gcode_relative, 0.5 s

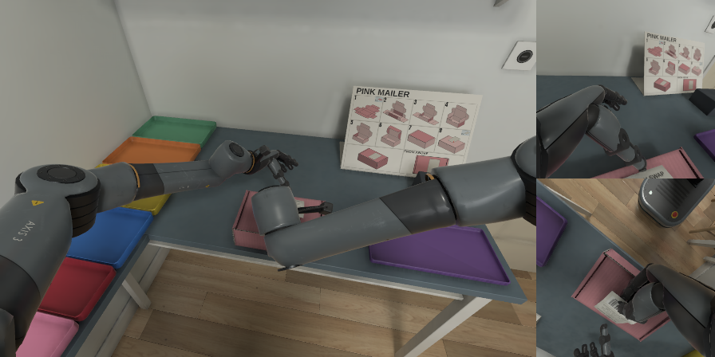R 562 22 903, 93 -4 -37, -37 2 -93, 0, tips 17 40 123, 24 52 124, 6 51 125, -13 47 121. L 724 35 891, -2 -71 -71, -100 3 0, 96, tips 17 11 123, 29 -105 124, 6 -105 125, -18 -105 121. Base. Head 9 41. Camera 133 13 1397, 74 11 -66, 15 -99 0

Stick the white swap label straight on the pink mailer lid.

T1 G91 G1 X1.6 Y0.2 Z0.1 A-0.3 B1.3 C0.1 S0.0
T2 G91 G1 X-16.9 Y-6.5 Z-0.7
